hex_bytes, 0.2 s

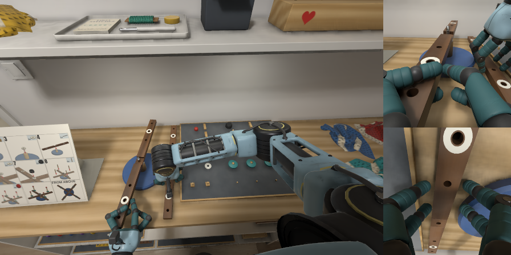R -91 600 302, -5 97 24, -98 0 -21, 40, tips 18 -29 131, 19 28 131, -19 26 131, -19 -31 132. L -197 553 186, -7 4 100, 100 0 7, 0, tips 1 0 133, 19 -13 106, -19 -12 106, -19 13 105. Base. Head -24 46. Camera 625, 0 72 70, 100 0 0

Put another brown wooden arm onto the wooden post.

80F8007FD7FF81B81FA44800800800800800800800821805800800800800800800800800800FFC800800800800800800800800800800800800800800800800800
